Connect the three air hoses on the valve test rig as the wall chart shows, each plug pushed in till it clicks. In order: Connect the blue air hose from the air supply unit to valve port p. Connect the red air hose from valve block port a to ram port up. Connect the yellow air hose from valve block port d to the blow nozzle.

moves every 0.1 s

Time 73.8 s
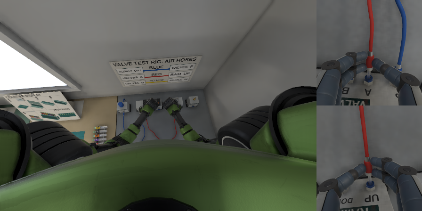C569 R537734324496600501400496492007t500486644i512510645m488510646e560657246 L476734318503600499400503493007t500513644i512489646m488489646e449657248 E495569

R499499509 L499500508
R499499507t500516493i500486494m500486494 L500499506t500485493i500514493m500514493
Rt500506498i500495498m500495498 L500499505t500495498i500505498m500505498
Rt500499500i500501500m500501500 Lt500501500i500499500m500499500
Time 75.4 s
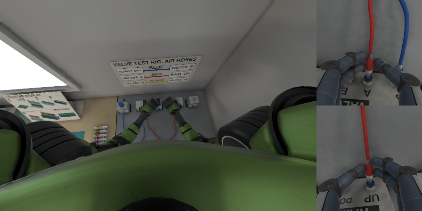C569 R537735325496600499400496491011t500485646i512512647m488512648e559657248 L476735319503600500400503491011t500516645i512488647m488487647e449657249 E495569

Ri500498500 Lt500501500i500505500m500501500
Rt500511496i500494497m500492496 Lt500494498i500503498m500504498
Rt500520491i500488494m500484493 Lt500484493i500509495m500510495
Rt500523490i500485493m500482492 Lt500476488i500515492m500517492
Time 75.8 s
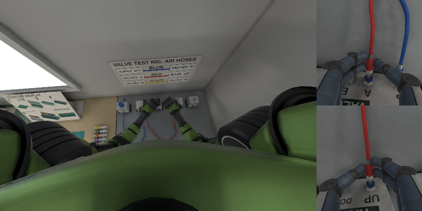C569 R537735324496600499400496491007t500487645i512510646m488512647e559657248 L476735319503600500400503492008t500514645i512490646m488489647e449657249 E495569

Rt500521490i500485493 Lt500476487i500517491m500519490
Lt500477488i500518491
R500500502t500520490i500484493m500482492 L500499502t500478489m500519491
R500500504t500521489i500484492 L499499505
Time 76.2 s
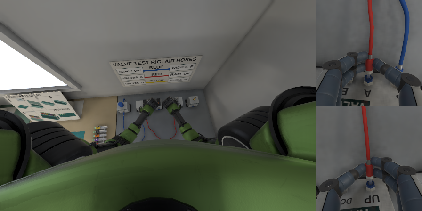C569 R538735325496600499400496491007t500487644i512510646m488512647e559657248 L476735319503600499400503492007t500513644i512490646m488489646e449657249 E495569

R499500508 L499499509
R498499511t500523488i500482491m500479490 L499499512
R498499515 L499499515
R498499518 L498499518
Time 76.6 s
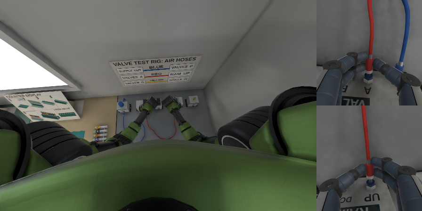C569 R537735328496600498400496491006t500488644i512511646m488512647e558658252 L475735323503600499400503492007t500513644i512490646m488489646e450657253 E495569

R497500521 L498500520
R497500522 L499500519
R497500518 L499499515
hold
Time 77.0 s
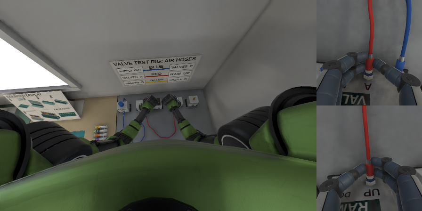C569 R537736331496600498400496491007t500488644i512511646m488512647e556658256 L475735326503600498400502492007t500513644i512490646m488489646e451657256 E495569

L499499514502499500500
hold
hold
R499500506 L501499505
R500500499t500522489m500480491 L502499498
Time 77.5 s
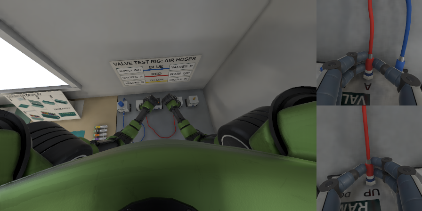C569 R537736331496600498400496491006t500488644i512511646m488512647e556658256 L475735326502600499400502492007t500513644i512490646m488489647e451657256 E495569

R500500498t500515493i500489495m500486494 L502499497t500485493i500511494m500513494
Rt500501499i500501499m500499498 L501499497t500498499i500499499m500500498
Rt500491501i500509500m500508499 Lt500508502i500490501m500492500
Rt500490502i500511501m500509500 Lt500509502i500489501m500491500
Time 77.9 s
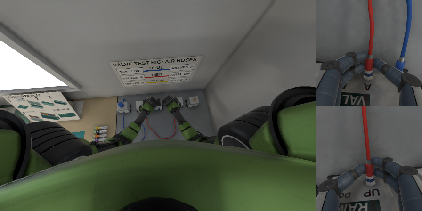C569 R538735327496600499400496491012t500485644i512513646m488514646e558658250 L476735322502600500400502491012t500515644i512487646m488486646e451657251 E495569

Rt500490502i500510501m500508501 Lt500509502i500490501m500491501
Rt500496501i500505501m500504501 Lt500504500i500495500m500496500
Ri500501500m500501500 Lt500501500i500499500m500499500
Rt500501500
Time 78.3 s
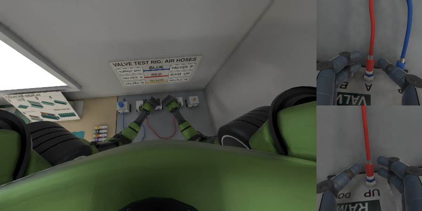C569 R537736328496600499400496491028t500477646i512522647m488521647e557658251 L476735322503600500400503491027t500523646i512478647m488479646e450657251 E495569

hold
R500500499 L500499499
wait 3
R500494498 L500496499
R501489497t500498499i500501500m500502500 L499491499t500501500i500498500m500498500
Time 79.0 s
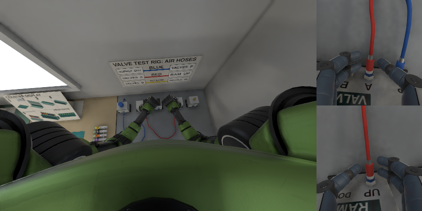C569 R537735328496600499400496491027t500478646i512522647m488521646e558658251 L476734322503600500400503491027t500523646i512479647m488479646e450657251 E495569

R506482495500502500500 L499484495500498500500
R512478491500505499500t500499500 L497481490500496499500i500499500m500499500
R523481485500511498500 L496483481501491497500
R533487480500516497500 L494489474501487496500
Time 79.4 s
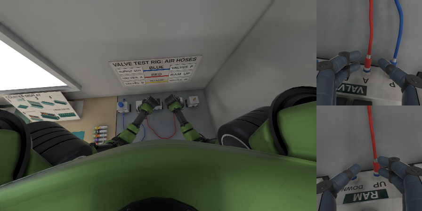C569 R543728324497600500400497499029t500476646i512522647m488523647e559657247 L475728318505600501401505485029t500523646i512477647m488477646e448657247 E495569

R541493479500520497500 L492495468501484495500
R545495480500521498500 L490498466501482494500
R547498483500522498500 L490499465502481494500
R548501485500522499500 L490500466502480494500
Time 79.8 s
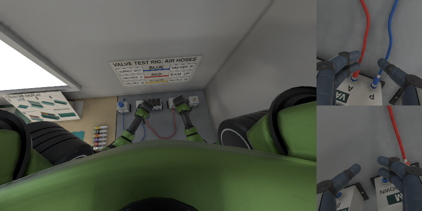C569 R559727318499600500403499525029t500476646i512523647m488523647e560657240 L472728307511599505408512464029t500524646i512477647m488477646e442657237 E495569

R547502485500523499500 L490500466502480494500
R546503482500523499500 L490500465502480495500
R546503479500523499500 L491499464502480496500
R546503477500522499500 L491500463502480498500
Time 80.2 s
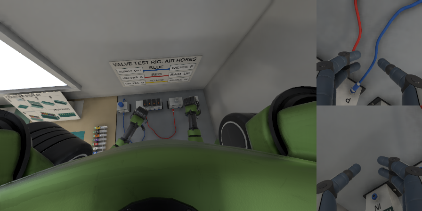C569 R575728312499600500414499550029t500476646i512523647m488523647e556656236 L468728295515598511420518443029t500524646i512477647m488477646e437655225 E495569

R545503475500522499500 L491500463501480499500
R544503473499522499500 L490502464500480499500
R541504471499523499500 L490503464499479500500
R537504468500523499500 L491505465498479501500
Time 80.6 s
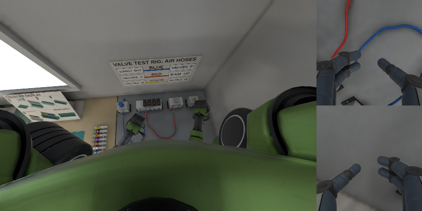C569 R590729303499600500431499572029t500476646i512523647m488523647e551656236 L465728283512598514437518425029t500524646i512477647m488477646e431651215 E495569

R532504463500523499500 L492506465497480502500
R529504458500522499500 L492507465496481503500
R526504453499522499500 L492506465495481503500
R524504450499522499500 L491505465494480502500
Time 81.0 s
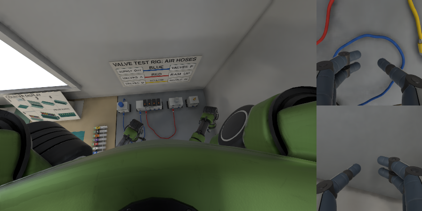C569 R600731288499600501453499588029t500476646i512523647m488523647e545655235 L462731271505599512456513411029t500524646i512477647m488477646e426648209 E495569

R520504447499523499500 L492503466493480502500
R516504444499523499500 L492502465493480502500
R512505442499522499500 L493502466494481502500
R509506441500521499500 L492502465494481501500
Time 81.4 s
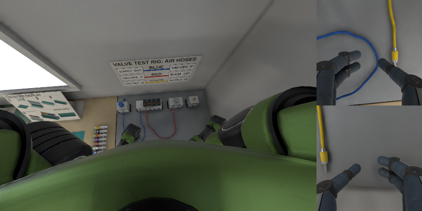C569 R606732269499600501478499598029t500476646i512523647m488523647e536654237 L459732258501600505479505402029t500524646i512477647m488477646e423645204 E495569

R507506440499519500500 L493503467495481500500
R506507442499517500500 L493505469496481500500
R506510451499513500500 L494509475498485500500
R505514463499510499500 L496513482498489500500
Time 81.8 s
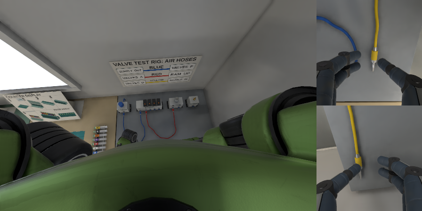C569 R608735250499600501498499600029t500476646i512523647m488523647e529653245 L456734248500600501499501400029t500524646i512477647m488477646e423641197 E495569

R504514478 L498514491499494500500
R501513490 L500513496
R500508497
R500504499499500500500
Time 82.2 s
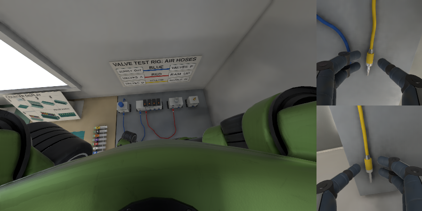C569 R608739246500600501501499600029t500476646i512523647m488523647e529653248 L456738246500600500503500400029t500524646i512477647m488477646e423641196 E495569

L500501500
hold
hold
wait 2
R500500501 L500500501
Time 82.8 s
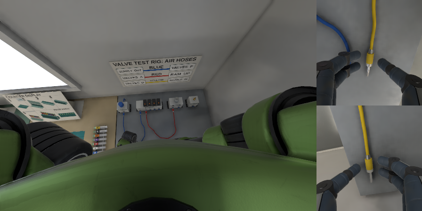C569 R609739246500600500501500600029t500476646i512523647m488523647e529653248 L456738246500600500503500400029t500524646i512477647m488477646e423641196 E495569

R501500502
L501500501
hold
R500500500
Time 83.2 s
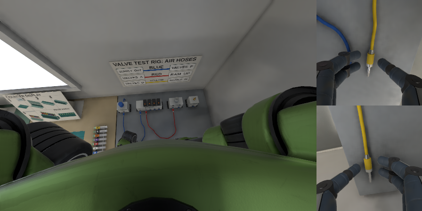C569 R609739246500600500501500600029t500476646i512523647m488523647e530653248 L456738247500600500503500400029t500524646i512477647m488477646e423641197 E495569

hold
hold
R500503498500499500500t500503499i500498499m500499499 L498504499500501500500t500497500i500502500m500501500
R500505497500498500500t500509497i500493498m500494498 L496508497500502500500t500491497i500507498m500506498
R500507497500498500500t500503499i500498500m500499500 L496510497t500497499i500502500m500502500
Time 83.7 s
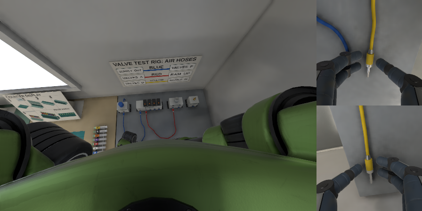C569 R609740246500600500500500600021t500481644i512519646m488520645e530653248 L456740246500600500502500400021t500518644i512481646m488480646e424641196 E495569

R501507498t500508498i500494499m500494499 L498509498t500492497i500507498m500507498
R501507499t500498501i500501501m500500501 L500508499t500502501i500500501m500500501
R501506500t500502500i500497500m500498500 L500507500t500498500i500502500m500501500
Rt500496502i500502501m500501501 Lt500504502i500498501m500498501
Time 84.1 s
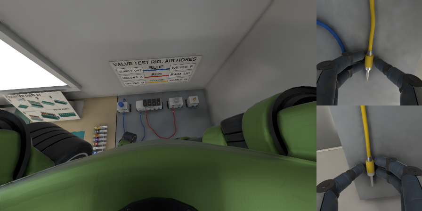C569 R609742245500600500499500600018t500483644i512517646m488518646e530654249 L455742246500600500501500400017t500517644i512483646m488483646e424642197 E495569

Li500498501
Rm500501501 Lt500504501i500497501m500498501
Rt500502501i500498501m500498501 Lt500499501i500502501m500502501
Rt500503501i500496501m500496501 L499502499t500498501i500503501m500503501
Rt500504500 Lm500503501
Rt500505500i500495500m500494500 L499503499t500496500i500504500m500504500
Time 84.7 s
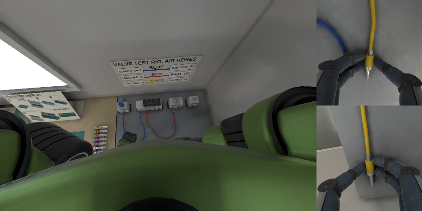C569 R609742245500600500499500600014t500485645i512515647m488516647e531654249 L455742246500600500501500400015t500516645i512485646m488484646e425641197 E495569

Rt500505500i500494500m500494500 L499504500t500496500i500505500m500505500
Rt500499500i500499500m500494500 Lt500496500m500505500
Rt500508496i500493497m500493497 Lt500501500i500500501m500499500
Rt500518491i500486494m500487494 Lt500491496i500506497m500506497
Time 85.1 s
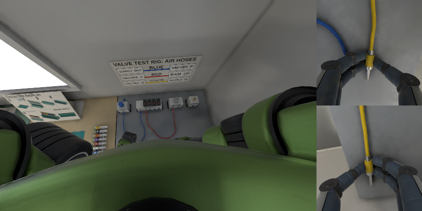C569 R609742245500600501499499600010t500486645i512513647m488513647e530654249 L455742246500600500501500400011t500515645i512487647m488487647e425642197 E495569

R499502500t500525486i500481491m500482491 Lt500482491i500513494m500513494
R499497500 L499500499500501500500t500476488i500518492m500518492
R500492500t500522488 L499494499
R500483500 L499485498t500479489i500518492
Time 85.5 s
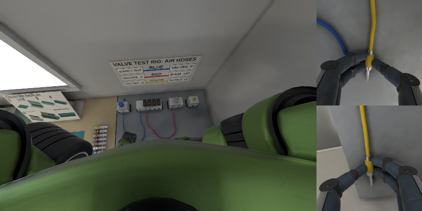C569 R609741245500600500499500600007t500488644i512512646m488512646e530654248 L455742246500600500501500400007t500512644i512488646m488488646e425641196 E495569

R499478500 L500478499
R499482500 L500482499m500518492
hold
hold
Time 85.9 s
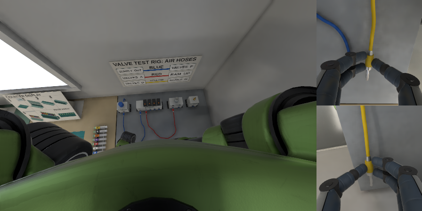C569 R609735246500600500499500600007t500488644i512512646m488512646e528653248 L455736246500600500500500400007t500512644i512488646m488488646e424639194 E495569

hold
R499497507500498500500 L503494504500502500500
R498492515500496500500 L506487507501504500500
R495484529500494500500 L510475514502509500500
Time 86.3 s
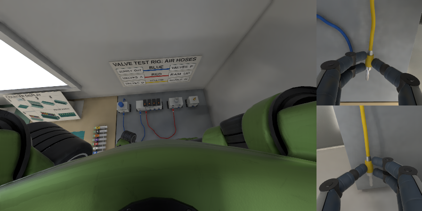C569 R608734248500600500496500600007t500488644i512512646m488512646e527653247 L456733247500600501497501400007t500512644i512488646m488488646e422640195 E495569

R493477541500492500500 L513466519504512500500
R491473550500489500500 L516461524507515499500
R491473555501488501500 L517462524510516498500
R491473558501487501500 L519468524512516497500
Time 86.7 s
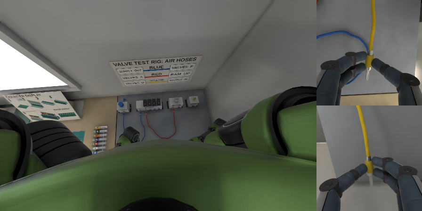C569 R605725266500600500484500599007t500488644i512512646m488512646e531652238 L462720255502600509480510403007t500512643i512488646m488488646e414640201 E495569

R491473559501487501500 L520473523513516497500
R491473556501485501500 L522477524512516496500
R490474552503483501500 L522478525511517496500
R489475549505481502500 L521480525511518495500
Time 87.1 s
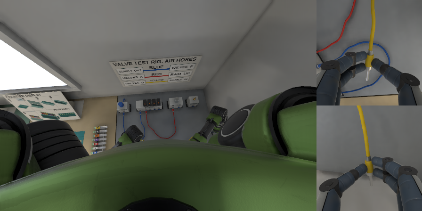C569 R602715285500600501466499594007t500488644i512512646m488512646e540654234 L469712264510597522462524411007t500512643i512488646m488488646e408641208 E495569

R489477545506479503500 L520483525510518495500
R489479541505479504500t500521490i500481491m500481491 L520488524509518495500t500480490i500519491
R490482537503479503500 L521493525508518495500
R490487532500480500500 L522496528507519496500
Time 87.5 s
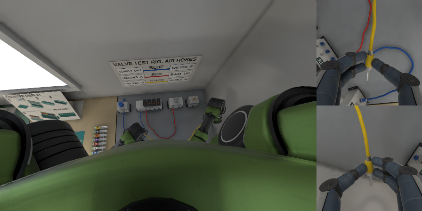C569 R598708299496600505443494582007t500488644i512512646m488512646e546655236 L477708273522593529445536425007t500512644i512488646m488488646e410644212 E495569

R491492527497479498500 L523498530505520496500
R490496523497479497500 L524500531504520497500
R490498522497479497500 L524503531503520498500
R490501521498478498500 L523508530501520499500
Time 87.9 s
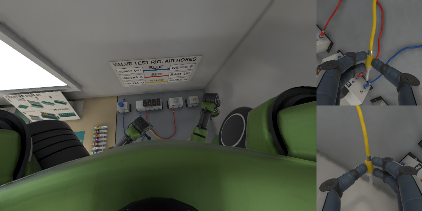C569 R594707308499600500424499565007t500488644i512512646m488512646e550656238 L485708284532591527430541442007t500512644i512488646m488488646e419649216 E495569

R491503519499478499500 L523513529500520501500
R492509516500478500500 L522518530499520502500
R492515512501478500500 L523521531498520504500
R491520509501478500500 L524522531497520506500
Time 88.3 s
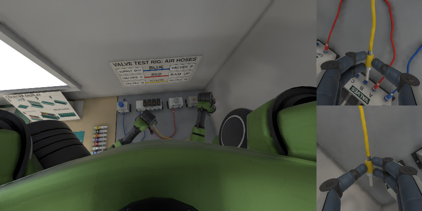C569 R592710313500600499409500543007t500488644i512512646m488512646e552656238 L493715294535592516417538460007t500512644i512488646m488488646e430654226 E495569

R491521508501477500500 L525522530497519507500
R491523507501477500500 L523522528497518509500
R492525505501477500500 L521523527497516511500
R492530504500478500500 L519524524497515514500
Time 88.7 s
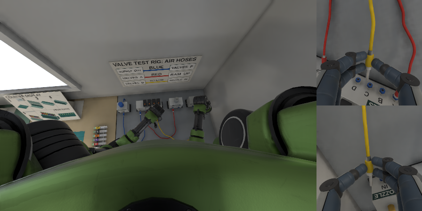C569 R588719316500600500401500516007t500488644i512512646m488512646e552656235 L501723304526596506406527478007t500512644i512488646m488488646e442657240 E495569

R492533504500479500500 L518525521498513515500
R493533507501481500500 L514523519498511514500
R494530509501485500500 L510520518499508511500t500481491i500519491
R495523512501490500500 L505516517500505507500
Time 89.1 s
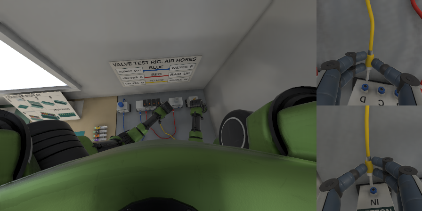C569 R586730319500600499400500494007t500488644i512512646m488512646e553656234 L505731311511599501401511490007t500512644i512488646m488488646e455657253 E495569

R496516513 L501512515500503504500
R497509512 L499508512500501502500
R497504508 L498505508
R498501504
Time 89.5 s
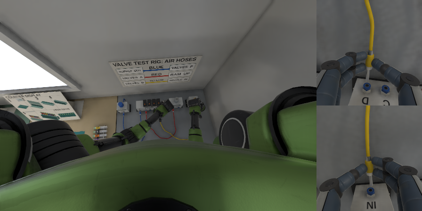C569 R585734323500600500400500491007t500488644i512512646m488512646e554656238 L505734315508600500401508492007t500512644i512489646m488488646e459656257 E495569

hold
hold
hold
hold
hold
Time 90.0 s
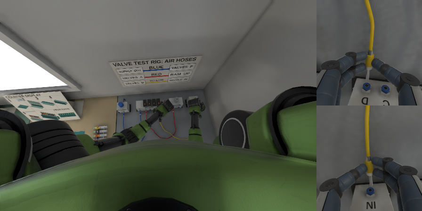C569 R585734323500600500400500492007t500488644i512512646m488512646e554656239 L505735315508600500401508491007t500512644i512489646m488488646e459656257 E495569

R499499499 L499499499
R499498498
L499499498
R499499498
hold
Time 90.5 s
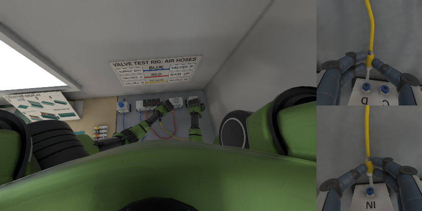C569 R585734322500600500400500492007t500488644i512512646m488512646e554656238 L505734315508600500401508491007t500512644i512489646m488488646e459656257 E495569

Rt500520490i500480490
hold
R500499501 L499499501
R501500502 L499499502
